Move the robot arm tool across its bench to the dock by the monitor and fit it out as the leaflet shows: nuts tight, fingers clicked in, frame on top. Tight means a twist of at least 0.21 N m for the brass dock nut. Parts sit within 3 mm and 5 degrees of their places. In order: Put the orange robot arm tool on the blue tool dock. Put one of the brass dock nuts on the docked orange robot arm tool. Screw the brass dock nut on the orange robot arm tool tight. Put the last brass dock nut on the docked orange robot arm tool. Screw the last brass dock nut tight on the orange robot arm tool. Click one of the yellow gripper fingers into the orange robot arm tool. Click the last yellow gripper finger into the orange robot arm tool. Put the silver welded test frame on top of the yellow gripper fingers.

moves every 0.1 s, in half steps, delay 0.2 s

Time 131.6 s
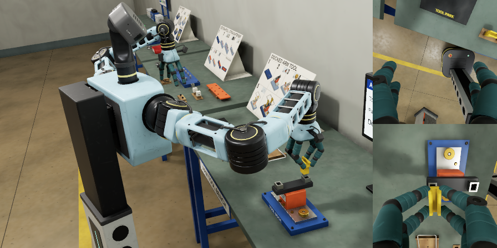C524 R574663521499600501403499476011t519486630i519514631m481514630r481486631e524617462 L473637675499600500552500415112t519566631i519434631m481434631r481566631e403611682

R504498502497502502500
R505500504
R504506502
R501510502497500499500
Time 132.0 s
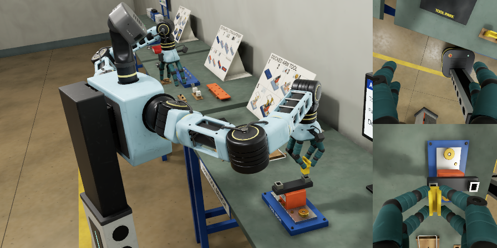C524 R574663521498600500403498477011t519486630i519514631m481514630r481486631e525618463 L473637675499600500552500415112t519566631i519434631m481434631r481566631e403611682

R499512498
R498512497
R498512497
R497514499
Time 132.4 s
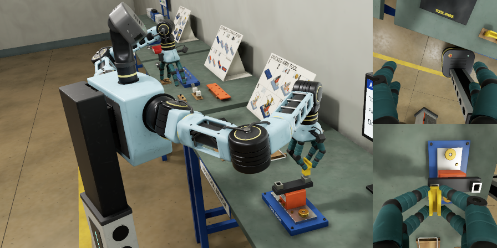C524 R575665521498600499403498477011t519486630i519514631m481514630r481486631e526618463 L473637675500600500552500415112t519566631i519434631m481434631r481566631e403611682

R498512501
R498512501
R500512500
R500514500
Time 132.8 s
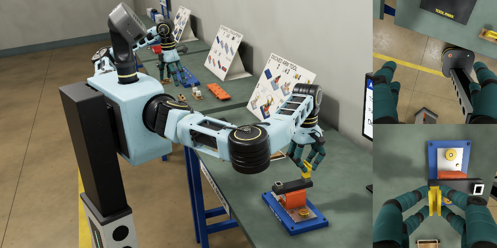C524 R575667521498600499403498477011t519486630i519514631m481514630r481486631e526618463 L473637675499600500552500415112t519566631i519434631m481434631r481566631e403611682

hold
hold
hold
R500506500
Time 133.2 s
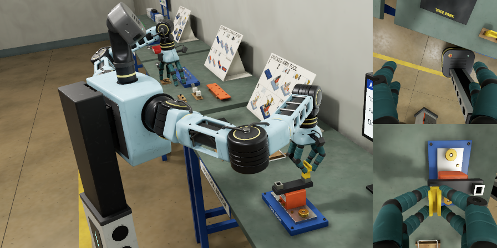C524 R575667521498600499403498477011t519486630i519514631m481514630r481487630e526618463 L473637675500600500552500415112t519566631i519434631m481434631r481566631e403611682

R500502500
R500498500
R498494501
hold
R498494501
hold
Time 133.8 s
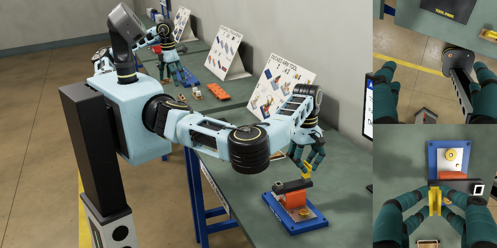C524 R575667521498600499403498477011t519486630i519514631m481514630r481487630e526619463 L473637675499600500552500415112t519566631i519434631m481434631r481566631e403611682

hold
R498496501t500513494i500478489m500480490r500520490
Rt500501500i500501500m500501500r500501500
R497496499t500498500i500502500m500502500r500498500
Rt500496500i500504500m500504500r500496500
R497496499t500489500i500511499m500509500r500488500
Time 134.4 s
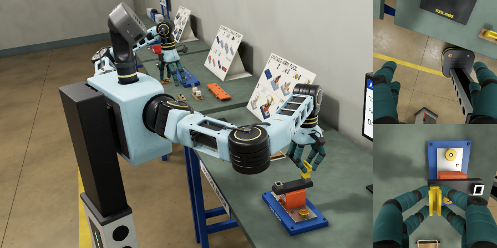C524 R575667521498600499403498477015t519485630i519516632m481517631r481485631e526618463 L473637675499600500552500415112t519566631i519434631m481434631r481566631e403611682

R497492499t500485501i500514499m500513500r500486500
R496474498t500490501i500510499m500509500r500490500
R490454504t500496501i500504500
R476438537
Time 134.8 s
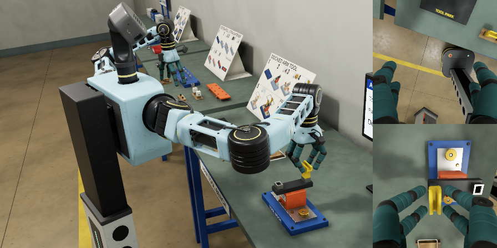C524 R575666521498600499403498477036t519474631i519526631m481525631r481475631e526618463 L473637675499600500552500415112t519566631i519434631m481434631r481566631e403611682

R455434578
R434456616
R420484639
R410510650e564526592
